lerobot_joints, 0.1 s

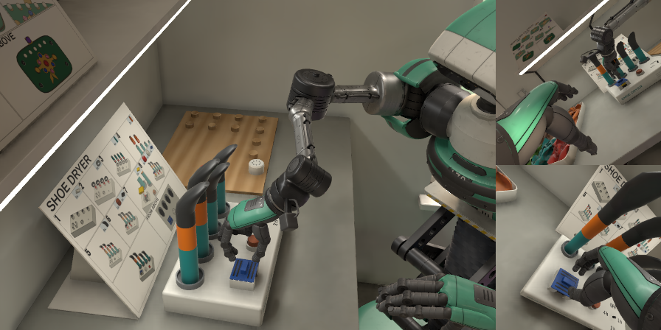R joints 115 16 -97 75 62 -96 99, 658 -76 120, 2 -3 -100, 74 -67 3, 30, tips 15 25 125, 24 69 125, 6 69 126, -10 41 66, -22 39 59. L joints 33 45 12 113 93 -66 -29, 553 246 201, 41 -46 -79, -52 59 -62, 96, tips 15 12 123, 21 -106 124, 4 -106 125, -13 -107 122, -28 -104 102. Torso joints 143. Base. Camera 1035 565 806, -43 -72 -54, -86 51 1
{"right_j1.pos": 115.4, "right_j2.pos": 16.4, "right_j3.pos": -97.0, "right_j4.pos": 75.3, "right_j5.pos": 62.5, "right_j6.pos": -95.8, "right_j7.pos": 98.8, "right_grip.pos": 31, "right_thumb_x.pos": 14.9, "right_thumb_y.pos": 24.6, "right_thumb_z.pos": 124.5, "right_index_x.pos": 23.7, "right_index_y.pos": 69.3, "right_index_z.pos": 125.4, "right_middle_x.pos": 6.0, "right_middle_y.pos": 69.4, "right_middle_z.pos": 125.6, "right_ring_x.pos": -10.1, "right_ring_y.pos": 40.5, "right_ring_z.pos": 65.6, "right_little_x.pos": -21.7, "right_little_y.pos": 39.4, "right_little_z.pos": 59.1, "left_j1.pos": 32.8, "left_j2.pos": 45.0, "left_j3.pos": 12.2, "left_j4.pos": 113.4, "left_j5.pos": 92.5, "left_j6.pos": -66.3, "left_j7.pos": -29.3, "left_grip.pos": 100, "left_thumb_x.pos": 15.1, "left_thumb_y.pos": 12.0, "left_thumb_z.pos": 123.1, "left_index_x.pos": 21.1, "left_index_y.pos": -105.7, "left_index_z.pos": 124.2, "left_middle_x.pos": 4.0, "left_middle_y.pos": -106.2, "left_middle_z.pos": 125.3, "left_ring_x.pos": -12.5, "left_ring_y.pos": -106.9, "left_ring_z.pos": 121.5, "left_little_x.pos": -28.1, "left_little_y.pos": -104.4, "left_little_z.pos": 102.2, "t1.pos": 142.7, "forward.pos": 0.0, "left.pos": 0.0, "turn_left.pos": 0.0}

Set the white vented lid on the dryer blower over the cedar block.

{"right_j1.pos": 117.0, "right_j2.pos": 22.1, "right_j3.pos": -95.7, "right_j4.pos": 83.6, "right_j5.pos": 63.2, "right_j6.pos": -98.7, "right_j7.pos": 100.1, "right_grip.pos": 36, "right_thumb_x.pos": 14.9, "right_thumb_y.pos": 21.6, "right_thumb_z.pos": 124.5, "right_index_x.pos": 23.6, "right_index_y.pos": 71.3, "right_index_z.pos": 125.4, "right_middle_x.pos": 6.0, "right_middle_y.pos": 71.3, "right_middle_z.pos": 125.6, "right_ring_x.pos": -10.1, "right_ring_y.pos": 40.5, "right_ring_z.pos": 65.7, "right_little_x.pos": -21.6, "right_little_y.pos": 39.4, "right_little_z.pos": 59.1, "left_j1.pos": 32.9, "left_j2.pos": 45.1, "left_j3.pos": 12.1, "left_j4.pos": 113.5, "left_j5.pos": 92.4, "left_j6.pos": -66.2, "left_j7.pos": -29.1, "left_grip.pos": 100, "left_thumb_x.pos": 15.0, "left_thumb_y.pos": 12.0, "left_thumb_z.pos": 123.1, "left_index_x.pos": 21.1, "left_index_y.pos": -105.7, "left_index_z.pos": 124.2, "left_middle_x.pos": 4.0, "left_middle_y.pos": -106.2, "left_middle_z.pos": 125.3, "left_ring_x.pos": -12.6, "left_ring_y.pos": -106.9, "left_ring_z.pos": 121.5, "left_little_x.pos": -28.1, "left_little_y.pos": -104.4, "left_little_z.pos": 102.2, "t1.pos": 142.8, "forward.pos": 0.0, "left.pos": -0.1, "turn_left.pos": 0.0}
